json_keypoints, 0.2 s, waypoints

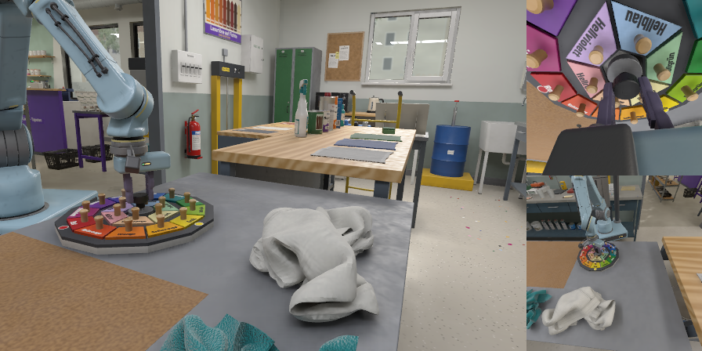R 454 -166 60, 1 0 -100, 78 62 1, 30. Base. Camera 734 -825 268, -2 97 -23, 100 3 3
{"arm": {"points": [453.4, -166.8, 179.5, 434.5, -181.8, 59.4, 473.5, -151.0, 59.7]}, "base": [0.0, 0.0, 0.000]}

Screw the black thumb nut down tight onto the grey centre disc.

{"arm": {"points": [453.3, -166.8, 179.5, 436.2, -179.3, 59.4, 471.8, -153.7, 59.7]}, "base": [0.0, 0.1, 0.000]}
